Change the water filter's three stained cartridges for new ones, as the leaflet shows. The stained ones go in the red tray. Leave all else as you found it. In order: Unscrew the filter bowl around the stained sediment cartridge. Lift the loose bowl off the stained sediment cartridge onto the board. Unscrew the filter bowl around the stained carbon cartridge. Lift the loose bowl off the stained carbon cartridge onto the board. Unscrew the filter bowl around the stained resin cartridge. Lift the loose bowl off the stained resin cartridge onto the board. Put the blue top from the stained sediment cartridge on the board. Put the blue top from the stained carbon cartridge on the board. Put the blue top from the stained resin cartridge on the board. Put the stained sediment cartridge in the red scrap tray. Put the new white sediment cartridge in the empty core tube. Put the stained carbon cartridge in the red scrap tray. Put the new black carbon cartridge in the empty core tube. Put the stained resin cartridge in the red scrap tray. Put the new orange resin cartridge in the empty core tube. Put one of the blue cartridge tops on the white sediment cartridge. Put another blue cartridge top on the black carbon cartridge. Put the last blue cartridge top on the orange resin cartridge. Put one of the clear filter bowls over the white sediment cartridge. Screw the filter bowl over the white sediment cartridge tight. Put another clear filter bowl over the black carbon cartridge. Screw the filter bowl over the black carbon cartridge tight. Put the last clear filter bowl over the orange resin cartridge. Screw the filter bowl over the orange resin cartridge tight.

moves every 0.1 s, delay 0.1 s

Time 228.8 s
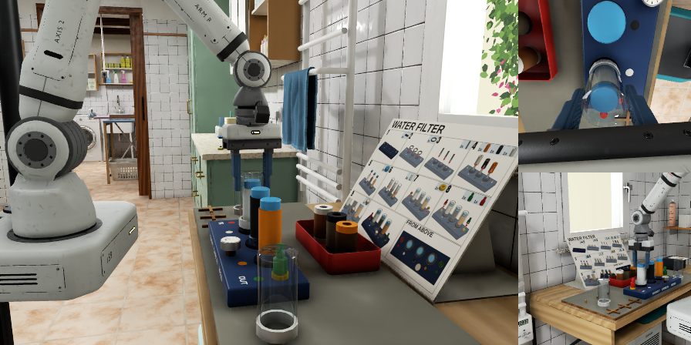C511 R496545447499600501402499481051e428426439

R500500501500556500500
R501500501500557500500
R501500501500557500500
R501500501500556500500
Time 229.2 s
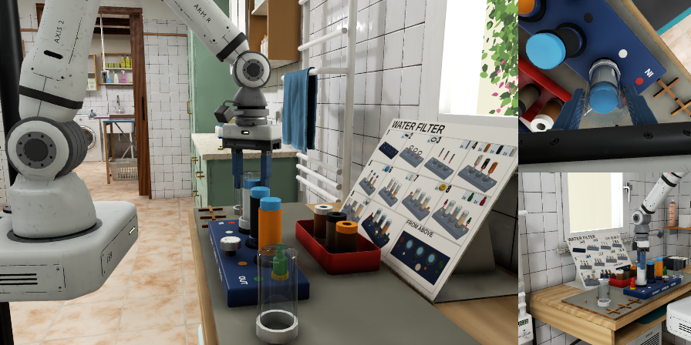C511 R496545448500600502420499560051e428426439

R502500501500556500500
R502500501500557500500
R502500501500557500500
R501500501500556501500
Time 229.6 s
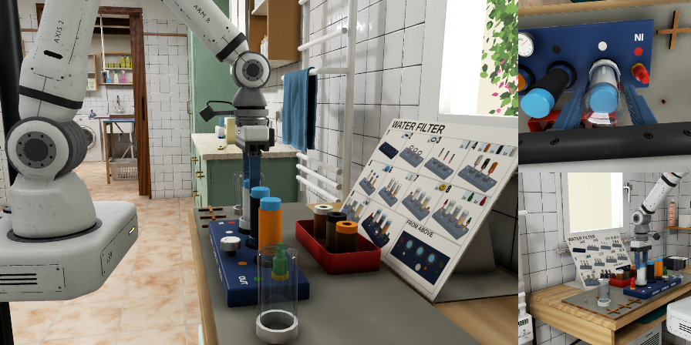C511 R496545449501600501501499600051e428426439

R501500500500556501500
R501500500500556500500
R501500500500557500500
R501500500500557500500
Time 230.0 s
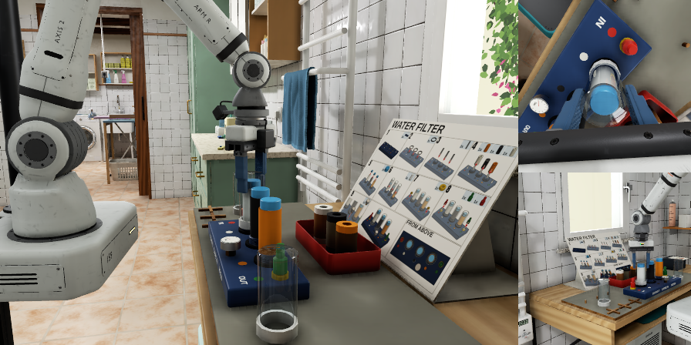C511 R497545449501600500567499574051e428426439

R501500499500556500500
R501500499500556500500
R501500499500557500500
R501500499500557500500
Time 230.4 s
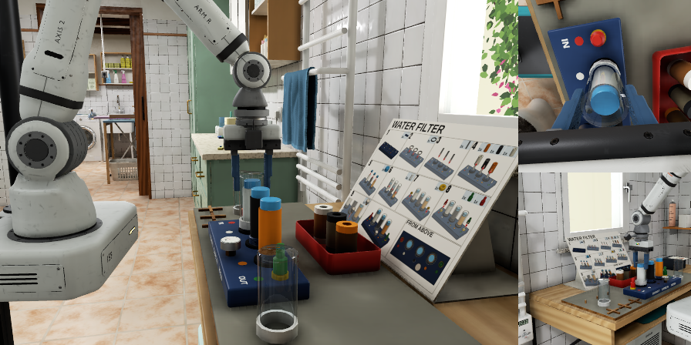C511 R498546449501600499600499500051e428426439

R500500498500556500500
R500500498500556500500
R501500498500553501514
R500500498500533500508
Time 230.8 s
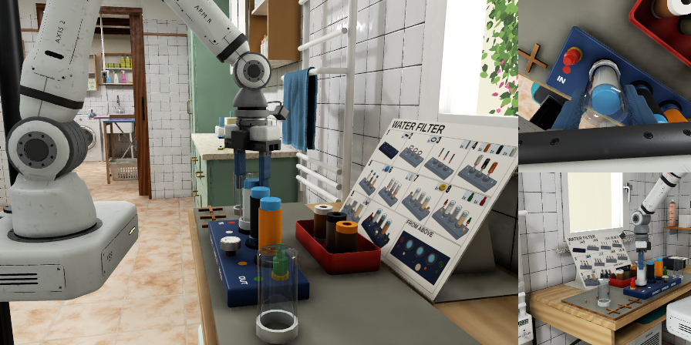C511 R498546448500600499560499420051e429426439

R500500499500512500500
hold
R500500500
hold
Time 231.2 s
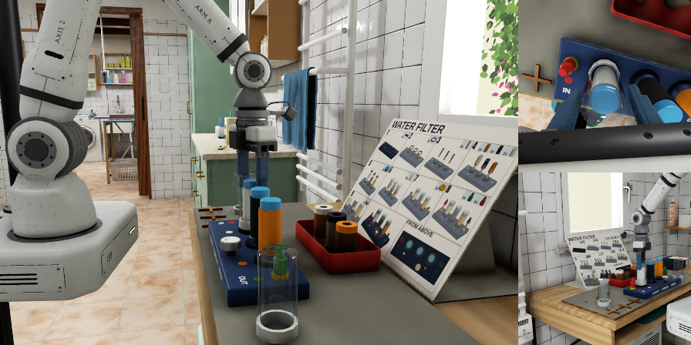C511 R498546448499600499552499414059e429426439

hold
R500500500500477500500
R500500501500454500500
R500500500500444500500
R500500500500444500500
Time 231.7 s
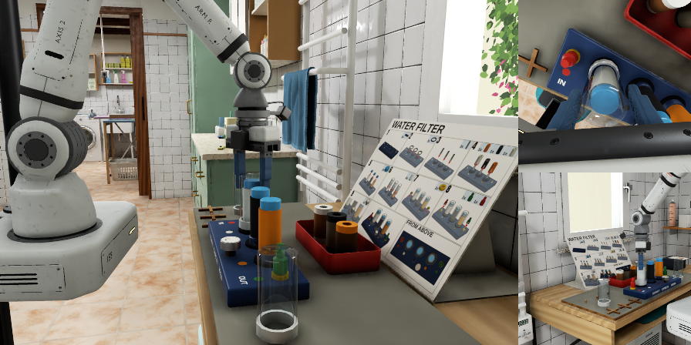C511 R498546448500600499583499444059e429426439

R500500500500444500500
R500500500500443500500
R500500500500443500500
R499499500500444500500
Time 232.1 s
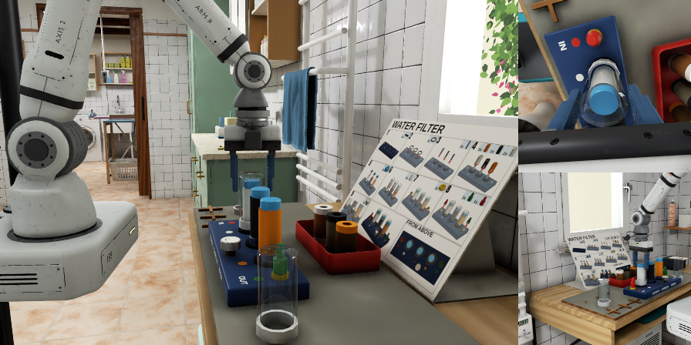C511 R498546449501600499599499513059e429426439

R499499500500444500500
R500500500500444500500
R500501500500444501500
R500500500500443501500
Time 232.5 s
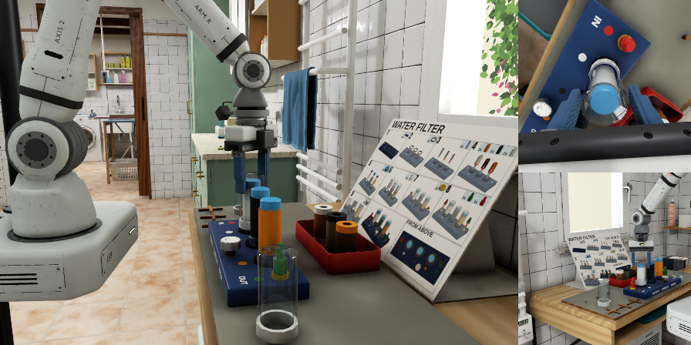C511 R497546449502600500557499582059e429426439

R500500500500443500500
R500500500500444500500
R499500500500444500500
R500499500500444500500
